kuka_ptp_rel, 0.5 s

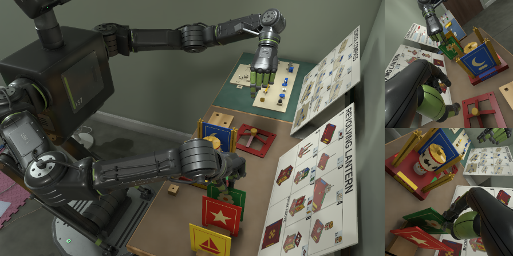R joints 90 32 -76 58 112 -75 -71, 624 -162 922, 24 0 -97, 0 100 0, 0, tips 15 39 125, 24 52 126, 6 53 124, -9 40 58, -21 41 53. L joints 86 27 -47 42 103 -98 -66, 602 190 980, 1 -21 -98, -7 98 -21, 22, tips 15 -21 124, 15 -73 125, 7 -43 74, -10 -40 66, -22 -39 59. Torso joints 293. Base. Camera 747 -643 1540, -30 70 -65, 92 38 -2

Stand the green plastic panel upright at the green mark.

R: PTP_REL {A1 1.70, A2 -0.50, A3 0.74, A4 -0.94, A5 0.02, A6 -1.96, A7 0.69}
R: GRIP(0.3)
R: SET_ring({ring_x -1.0, ring_y 1.0, ring_z -1.2})
R: SET_little({little_x -0.3, little_y 0.8, little_z -1.8})
L: GRIP(22.2)
